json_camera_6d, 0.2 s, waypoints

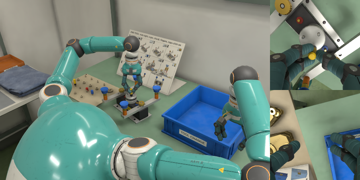R 318 167 835, 5 85 52, -61 -39 69, 51, tips 0 -34 145, 12 34 147, -12 34 147. L -15 -2 1234, 0 85 53, 99 6 -9, 1, tips 0 9 145, 12 -10 147, -12 -7 146. Camera 774, -4 -85 -52
{"right": {"position": [0.318, 0.167, 0.835], "rotation": [-0.790, 0.351, -0.503, -0.612, -0.386, 0.690], "gripper": 0.051, "thumb": [0.000, -0.034, 0.145], "index": [0.012, 0.034, 0.147], "middle": [-0.012, 0.034, 0.147]}, "left": {"position": [-0.015, -0.002, 1.234], "rotation": [0.107, -0.526, 0.844, 0.994, 0.058, -0.090], "gripper": 0.001, "thumb": [0.000, 0.009, 0.145], "index": [0.012, -0.010, 0.147], "middle": [-0.012, -0.007, 0.146]}}

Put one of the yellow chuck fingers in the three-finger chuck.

{"right": {"position": [0.317, 0.167, 0.836], "rotation": [-0.790, 0.350, -0.503, -0.612, -0.386, 0.690], "gripper": 0.051, "thumb": [0.000, -0.034, 0.145], "index": [0.012, 0.034, 0.147], "middle": [-0.012, 0.034, 0.146]}, "left": {"position": [-0.016, 0.003, 1.237], "rotation": [0.104, -0.524, 0.845, 0.995, 0.057, -0.087], "gripper": 0.000, "thumb": [0.000, -0.001, 0.140], "index": [0.012, 0.000, 0.143], "middle": [-0.012, 0.001, 0.143]}}
